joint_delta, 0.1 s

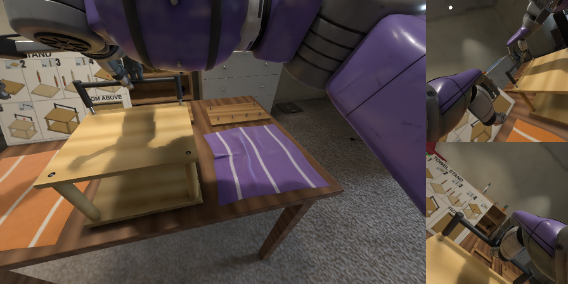R joints 148 7 -88 92 -134 88 -100, 626 100 235, 45 -5 -89, 89 9 44, 7, tips 15 34 124, 21 56 126, 4 56 125, -12 55 121. L joints 140 83 -78 98 121 -55 -27, 557 331 231, 33 -27 -90, -70 58 -43, 41, tips 15 -19 124, 21 -75 126, 4 -75 125, -12 -75 122. Torso joints 216. Base. Head -12 40. Camera 225 -18 355, 75 -16 -64, -21 -98 0

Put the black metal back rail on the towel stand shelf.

R498502498506498501504493t501518494i499489496m500494497r500499500 L500500500500500500500501t500500500m500500500 B500500500 E500500
